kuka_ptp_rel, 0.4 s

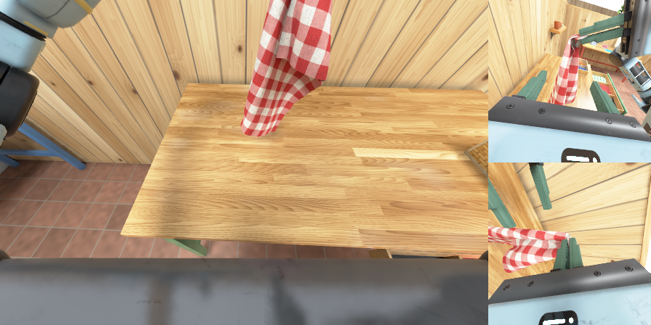R joints 149 19 -66 86 -123 98 -27, 599 -87 1327, 88 -1 -47, 46 -9 88, 3. L joints 126 20 -57 63 -47 63 -44, 612 -13 1260, 2 -98 -17, -100 -2 0, 84. Torso joints 356. Base. Head 0 55. Camera 204 0 1246, 57 0 -82, 0 -100 0

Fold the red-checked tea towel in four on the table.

R: GRIP(0.3)
L: PTP_REL {A1 -0.18, A2 -2.10, A3 -0.51, A4 -0.40, A5 -1.00, A6 -2.35, A7 0.34}
L: GRIP(79.8)
